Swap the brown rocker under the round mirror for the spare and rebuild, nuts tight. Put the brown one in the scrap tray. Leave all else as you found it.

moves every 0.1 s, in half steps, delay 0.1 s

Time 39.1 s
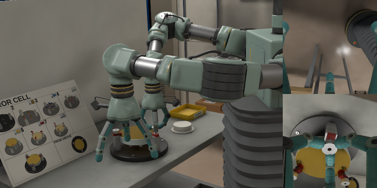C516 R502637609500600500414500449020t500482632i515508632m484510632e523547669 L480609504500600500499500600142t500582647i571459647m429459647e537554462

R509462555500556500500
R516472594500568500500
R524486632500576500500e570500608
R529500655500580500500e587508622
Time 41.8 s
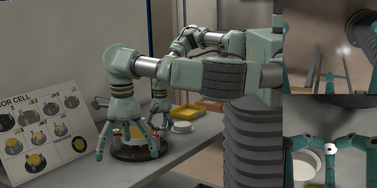C516 R511658660500600499438500578020t500481632i515508632m484509632e553567707 L480609505500600500499500600142t500582647i571459647m429459647e536553462

R499526496t500503499i496499498m505497497
R501516496t500501499i499499499m502499499
R501508496t500499500i501500500m499500500
Rt500498500i502501500m498501500
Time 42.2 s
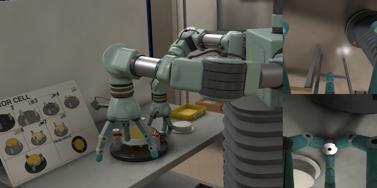C516 R511662659500600499438501579022t500481632i516508632m483510633e551569706 L480609505500600500499500600142t500582647i571459647m429459647e536553462

Rt500496500i503502500m497501500
Rt500495500i503503500m497502500
Rt500495500i505503500m495503500
hold
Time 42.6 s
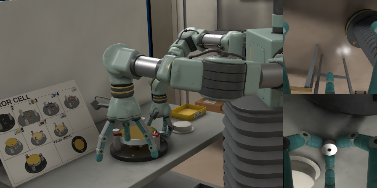C516 R511662659500600499438501578031t500476632i520511632m480512633e551569706 L480609505500600500499500600142t500582647i571459647m429459647e536553462

Rm498501500
Rt500499501
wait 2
R502484499
R502470499500504500500t500502499i499500500m501499499
